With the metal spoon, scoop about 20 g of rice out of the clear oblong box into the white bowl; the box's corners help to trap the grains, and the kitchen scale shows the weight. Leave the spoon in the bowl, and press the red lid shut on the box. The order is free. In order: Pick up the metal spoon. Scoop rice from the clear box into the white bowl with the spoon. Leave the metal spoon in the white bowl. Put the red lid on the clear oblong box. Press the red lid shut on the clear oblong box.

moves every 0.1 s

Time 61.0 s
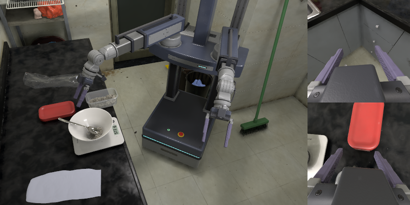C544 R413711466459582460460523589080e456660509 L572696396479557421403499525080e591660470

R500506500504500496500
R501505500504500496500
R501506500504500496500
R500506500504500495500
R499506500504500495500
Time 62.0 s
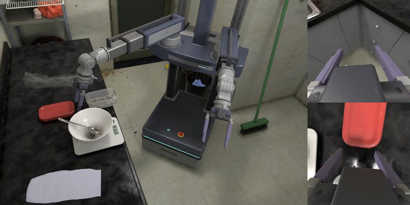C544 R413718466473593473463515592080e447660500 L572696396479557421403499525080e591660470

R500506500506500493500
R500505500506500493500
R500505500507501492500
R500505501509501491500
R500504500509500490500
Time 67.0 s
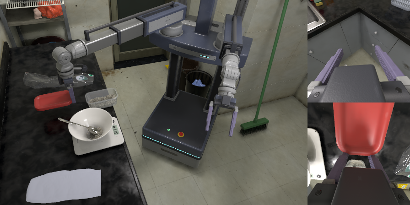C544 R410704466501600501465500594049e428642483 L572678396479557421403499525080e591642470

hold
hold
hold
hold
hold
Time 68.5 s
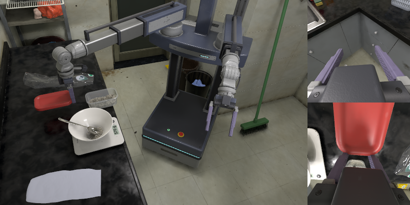C544 R410704466501600501465500594049e428642483 L572678396479557421403499525080e591642470

R512499504
R525499508
R539499513499500501500
R546499516
R551499517
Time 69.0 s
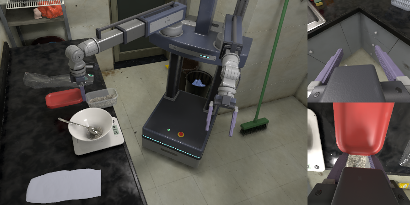C544 R425704471500600500465500594049e442642490 L572678396479557421403499525080e591642470

R551499516500501500500
R550499516
R550499516
R551499517
R549499516
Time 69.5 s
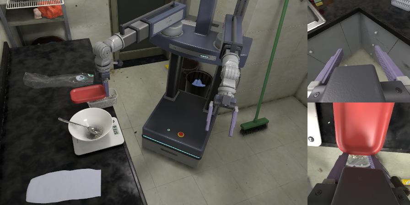C544 R452704481500600500466500594049e468642501 L572678396479557421403499525080e591642470

R539499513
R527499509500500500500
R514499504
R504499501
hold
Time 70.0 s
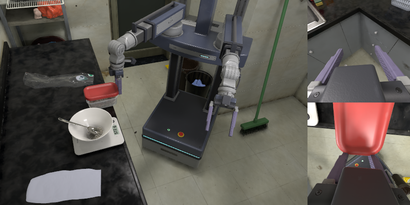C544 R464704485499600500466500594049e479642506 L572678396479557421403499525080e591642470

hold
hold
hold
hold
hold
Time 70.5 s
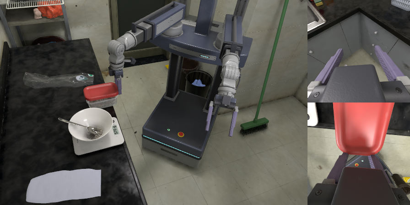C544 R464704485500600500466500594049e479642506 L572678396479557421403499525080e591642470

hold
hold
hold
hold
hold
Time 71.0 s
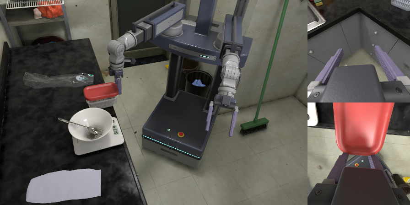C544 R464704485500600500466500594049e479642506 L572678396479557421403499525080e591642470

hold
hold
hold
R500499501
hold
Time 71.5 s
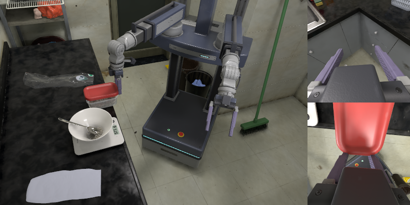C544 R464704485500600500466500594049e479642506 L572678396479557421403499525080e591642470

R500499501
hold
hold
hold
hold
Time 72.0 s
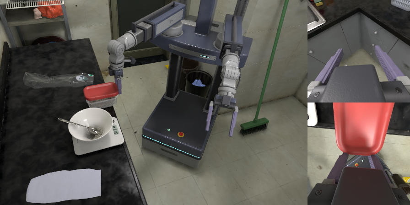C544 R464704485500600500466500594049e479642506 L572678396479557421403499525080e591642470

hold
R500500500 L500500500
hold
R500501500 L500501500
R500502501 L500502500
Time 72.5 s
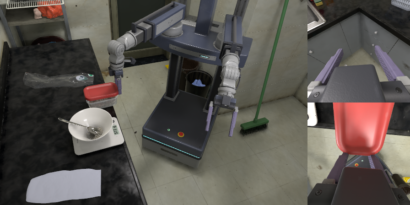C544 R464705485500600500466500594049e479642506 L572678396479557421403499525080e591642470

R500503501 L500503500
R500503500 L500503500
R500503500 L500503501
R500504500 L500504501
R500504500 L500504500
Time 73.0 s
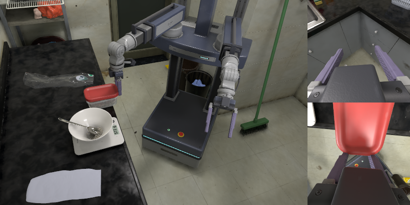C544 R464707486500600500466500594049e479644506 L572680396479557421403499525080e591644470

R500504500 L500504500
R500504500 L500504500
R500504500 L501504500
R500504500 L500504500
R500504500 L500504500
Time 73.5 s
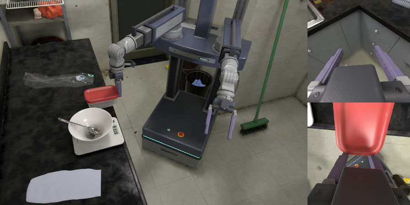C544 R464710485500600500466500594049e479647506 L572683396479557421403499525080e591647470

R500503500 L500503500
R500502500 L500503500
R501502500 L500502500
R500502500 L500502500
hold
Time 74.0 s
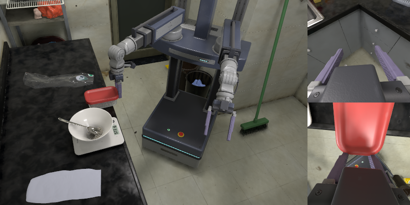C544 R464711485500600500466500594049e479649506 L572685396479557421403499525080e591649470

hold
hold
hold
R500500500500500500515
hold
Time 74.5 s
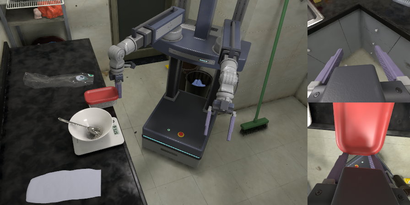C544 R464711485499600500466500594049e479649506 L572685396479557421403499525080e591649470

hold
hold
hold
hold
hold
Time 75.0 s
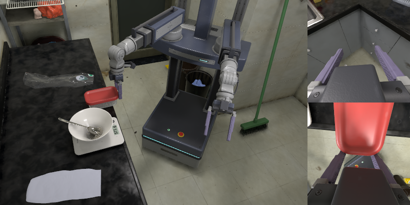C544 R464711485499600500466500594064e479649506 L572685396479557421403499525080e591649470

R502500501497500497500
R505499502494500494500
R506497503491500490500
R505495502489500487500
R504492501488500486500
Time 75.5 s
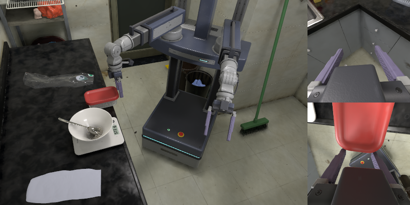C544 R466710486513598488467516593064e474649513 L572685396479557421403499525080e591649470

R502489501487500486500
R501486501487500485500
R501483500487500485500
R501480500487500485500
R501477500487500485500
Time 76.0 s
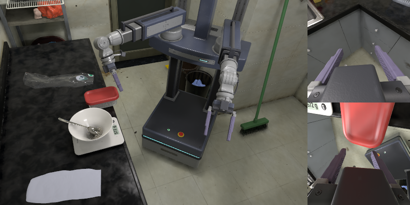C544 R467703487539586466475545586064e462649524 L572685396479557421403499525080e591649470

R499478500488501488500
R497480499488501492460
R493492497492502501460
R488506495497504511460
R485513495499505517500
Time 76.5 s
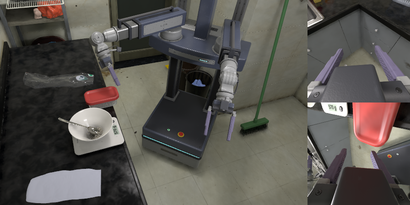C544 R464697485542577452480560578056e458649530 L572685396479557421403499525080e591649470

R484513495500505519460
R485511495500505519460
R485508495501506519462
R485505495500506519500
R484502494500505519500
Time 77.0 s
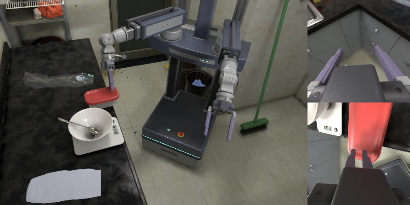C544 R455702482508586449469551580011e469649530 L572685396479557421403499525080e591649470

R484500495500505519500
R485497495500506519500
R485494495500506519500
R485491495500505518500
R485492495502504516500
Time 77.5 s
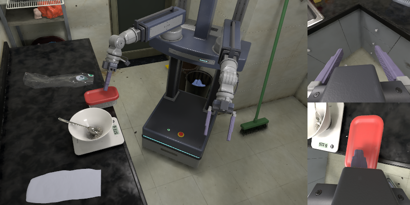C544 R447701479474583450461539584000e480649529 L572685396479557421403499525080e591649470

R486494495504504514500
R491500496506503507500
R497508499507502498500
R499509500506501496500
hold
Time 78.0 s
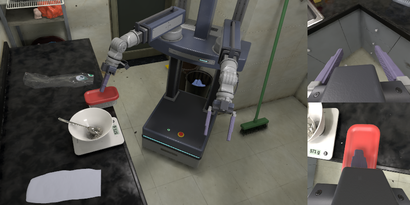C544 R443702478465585460462526589000e481649522 L572685396479557421403499525080e591649470

hold
hold
R500501500500500499500
R500502500501500498500
R500504500503500497500
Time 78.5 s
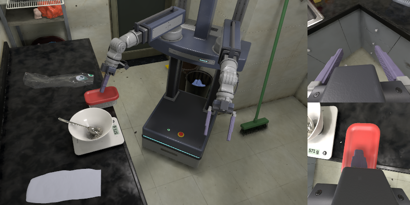C544 R443702478466586461462526589000e480649521 L572685396479557421403499525080e591649470

R500505500504499497500
R500505500504499496500
R501506500504500496500
R501505500504500496500
R500505500504500496500
